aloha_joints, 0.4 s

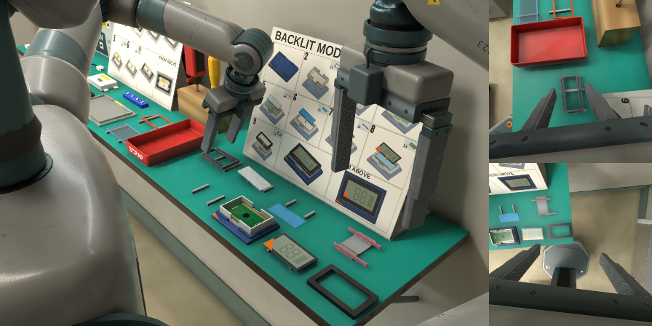R joints 99 11 -64 110 -71 113 -75, 442 14 229, 0 0 -100, 0 -100 0, 128. L joints -44 113 36 122 87 -95 -27, 441 525 53, -12 41 -90, 96 28 0, 62. Torso joints 605. Camera 90 -356 550, 37 78 -50, 90 -43 -1
[-0.773, 1.978, 0.627, 2.127, 1.518, -1.656, -0.469, 0.48, 1.725, 0.191, -1.110, 1.926, -1.237, 1.965, -1.303, 1.00, 0.605]

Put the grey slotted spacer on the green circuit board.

[-0.813, 1.972, 0.606, 2.135, 1.469, -1.605, -0.462, 0.48, 1.725, 0.190, -1.110, 1.926, -1.237, 1.965, -1.303, 1.00, 0.605]
